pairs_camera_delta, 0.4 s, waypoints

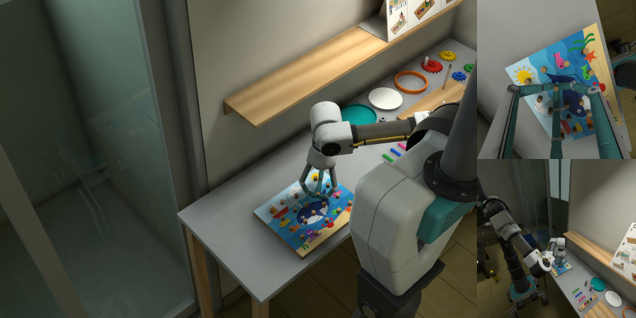R 230 101 1573, 4 68 73, -26 71 -65, 7, tips 0 -12 199, 8 4 199, -8 4 199. Base. Camera 1262, -4 -68 -73

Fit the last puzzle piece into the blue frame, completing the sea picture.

position x=-1 y=+2 z=+1 grip=+3 thumb thumb_x=+0 thumb_y=-1 thumb_z=+0 index index_x=+1 index_y=+1 index_z=+0 middle middle_x=-1 middle_y=+1 middle_z=+0 | base forward=+0 left=+0 turn_left=+0.0
